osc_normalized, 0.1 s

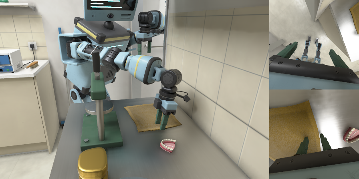R 675 -350 16, -10 -14 -99, 76 -65 1, 40. L 359 51 237, 0 0 -100, 0 -100 0, 110. Camera 947 -975 436, -51 78 -36, 84 55 1

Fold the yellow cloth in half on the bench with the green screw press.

[0.000, 0.000, 0.000, 0.000, 0.000, 0.000, 0.28, 0.000, 0.000, 0.000, 0.000, 0.000, 0.000, -1.00]
